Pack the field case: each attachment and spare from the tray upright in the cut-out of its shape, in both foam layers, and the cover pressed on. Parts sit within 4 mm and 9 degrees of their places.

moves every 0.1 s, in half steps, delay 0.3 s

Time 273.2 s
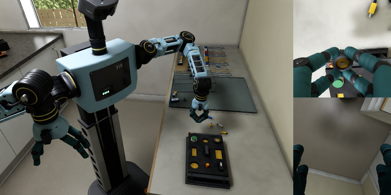C535 R433613346500600500599500515112t519434631i519566631m481566631r481434631e365591355 L559687459500600501597500475006t520511629i519489630m481493629r481508629e547606532

L466496379498502498500i502517492m502508496r502489495e525550389
L468496382498502498500i502517492m502508497r502489495
L468498384498504498500i502517492m502508497r502489495
L467498386i502517492m502508497r502489495
L467500390498502500500i502517492m502508496r502489495
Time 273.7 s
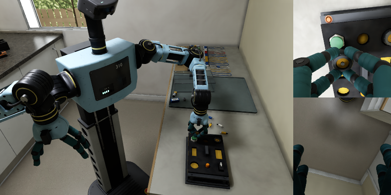C535 R433613346500600500599500515112t519434631i519566631m481566631r481434631e365591356 L553687434499600501596501474006t520511629i519489630m481493629r481508629e555620510

L469500398498502500500i502517492m502508496r502489495
L474508412i502517492m502508496r502489495
L479520428i502517492m502508496r502489495
L487534455i502517492m502508496r502489494
L493540478i502517492m502508496r502489494
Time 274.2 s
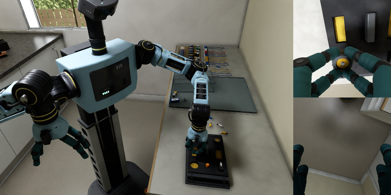C535 R433613346500600500599500515112t519434631i519566631m481566631r481434631e365591355 L546687407500600501596501472006t520511629i519489629m481493629r481508629e555627485

L500536496i502517492m502508496r502489494
L502526502i502517492m502508496r502489495
L502514504i502517492m502508497r502489495
Li502517492m502508497r502489495
Li502517492m502508497r502489495
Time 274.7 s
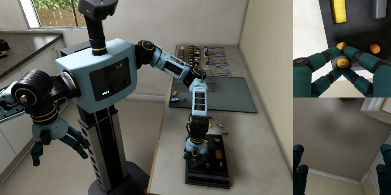C535 R433613345500600500599500515112t519434631i519566631m481566631r481434631e365591356 L544694399500600501596500471006t520511629i519489629m481493629r481508629e552630474

Li502517492m503508496r502489495
Li502517492m503508496r503489495
Li503517492m503508496r503489495
Li503517492m503508496r503489494
Li503517492m503508496r503489494
L502498504i503517492m503508497r503489495
Lt498491496i503517492m503508496r503489495
Li503517492m503508497r503489495
Li503517492m503508496r503489495
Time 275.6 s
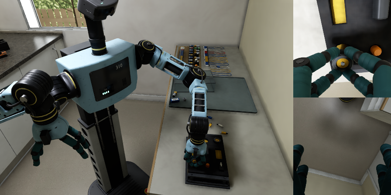C535 R433613346500600500599500515112t519434631i519566631m481566631r481434631e365591355 L544696399500600500596500471006t520511629i519489629m481493629r481508629e551631474

Li503517492m503508496r503489495
Li503517492m503508496r503489495
L500502504i503517492m503508497r503489495
L502506504i503517492m503508497r503489495
L502510504i503517491m503508496r503489494
L502512504i503517491m503508496r503489494
L502512504i503517491m503508496r503489494
L502512504i503517492m503508496r503489494
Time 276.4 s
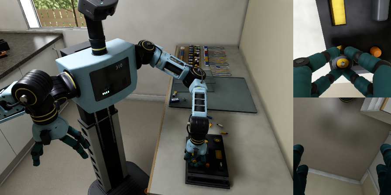C535 R433613346500600500599500515112t519434631i519566631m481566631r481434631e365591355 L544696399500600500596500471006t520511629i519489629m481493629r481508629e552631475

L500510504i503517492m503508497r503489495
L498508504i503517492m503508497r503489495
Li503517492m503508497r503489495
Li503517492m504508496r503489494
L500500502i503517492m504508496r504489494
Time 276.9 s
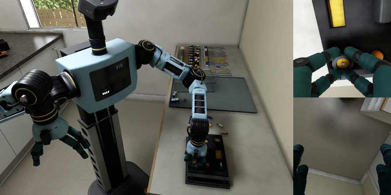C535 R433613346500600500599500515112t519434631i519566631m481566631r481434631e365591355 L545699399500600500596500471006t520511629i519489629m481493629r481508629e551632475

Li503517492m504508496r504489494
Li503517492m504508496r504489495
Li504517492m504508496r504489495
Lt499495498i502509496m502504498r502494497
Lt500499500i500499500m500500501r500500499
Lt500502500i500498500m500498500r500502500
Lt500504500i500496500m500496500r500504500
Lt499512500i500489500m500485500r500513501
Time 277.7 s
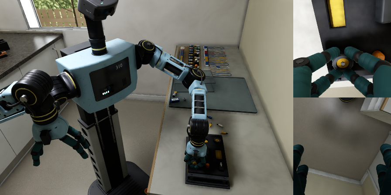C535 R433613346500600500599500515112t519434631i519566631m481566631r481434631e365591355 L544700399500600500596500471006t520511629i519489629m481493629r481508629e551632475

Lt499515501i500486501m500481501r500518501
Lt498515501m500481501r500519501
Lt499506501i500495501m500491501r500509501
Lt499500501m500498501r500502501
hold
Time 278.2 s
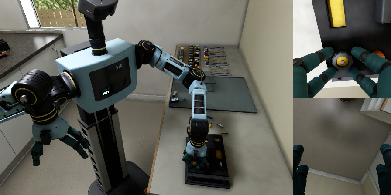C535 R433613346500600500599500515112t519434631i519566631m481566631r481434631e365591355 L544700399500600500596500471031t519524630i519477630m481479630r481521630e551632475

Lt500498500r500498500
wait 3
L500486504
L500472504
L502452506500502502500
L505442514
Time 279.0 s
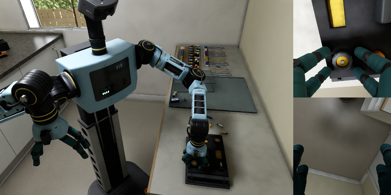C535 R433613346500600500599500515112t519434631i519566631m481566631r481434631e365591355 L544700399500600500596500471035t519526631i519474631m481474631r481526631e551632475

L515444543500506500500
L527458576500512500500
L537476603500516500500
L543490615502518502500
L544496619502518500500
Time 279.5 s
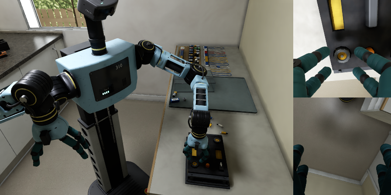C535 R433614345500600500599500515112t519434631i519566631m481566631r481434631e365591356 L545690402500600500595500470035t519526631i519474631m481474631r481526631e553629478

L544500619502518500500
L544502619502518500500
L546504619502518502500
L546504617502518502500
L547504615500520500500
